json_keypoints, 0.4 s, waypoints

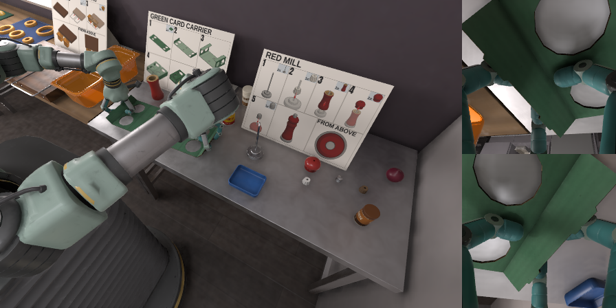R 550 -212 8, 0 -19 -98, 2 -98 19, 40, tips 0 -26 132, 25 16 133, -25 15 133. L 544 214 8, -1 20 -98, 1 -98 -20, 40, tips 0 26 132, 25 -16 133, -24 -15 133. Base. Camera 91 -525 682, 53 26 -81, 43 -90 0
{"right": {"points": [549.9, -188.4, 125.3, 549.3, -182.3, 1.8, 550.7, -241.2, 13.5], "thumb": [0.0, -26.3, 132.1], "index": [24.6, 15.6, 133.2], "middle": [-24.6, 15.1, 132.8]}, "left": {"points": [544.4, 190.7, 125.3, 544.1, 185.0, 1.8, 543.5, 243.4, 13.4], "thumb": [0.0, 25.8, 132.2], "index": [24.8, -15.5, 133.0], "middle": [-24.3, -14.6, 133.1]}, "base": [0.0, 0.0, 0.000]}

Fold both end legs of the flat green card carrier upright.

{"right": {"points": [549.6, -151.4, 125.1, 549.8, -158.1, 1.6, 551.0, -215.1, 19.1], "thumb": [0.0, -31.3, 134.9], "index": [24.3, 12.4, 132.4], "middle": [-22.6, 10.8, 131.0]}, "left": {"points": [545.2, 154.3, 125.2, 544.9, 160.9, 1.7, 544.3, 217.7, 19.0], "thumb": [0.0, 31.7, 134.8], "index": [23.8, -11.4, 132.0], "middle": [-23.4, -11.1, 131.6]}}
